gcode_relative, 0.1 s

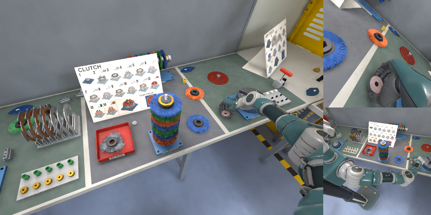R 654 -402 16, -1 -1 -100, 95 32 -2, 43, tips 15 17 124, 21 75 125, 4 75 126, -12 75 122, -28 77 109. Base. Head -3 49. Camera 132 -10 691, 66 -4 -75, -6 -100 0

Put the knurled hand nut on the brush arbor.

G91 G1 X0.0 Y0.0 Z0.0 A0.0 B0.0 C0.0 S39.3
M100 (index) 0.0 -1.9 0.0
M100 (middle) 0.0 -1.9 0.0
M100 (ring) 0.0 -1.8 0.0
M100 (little) 0.0 -1.9 0.0
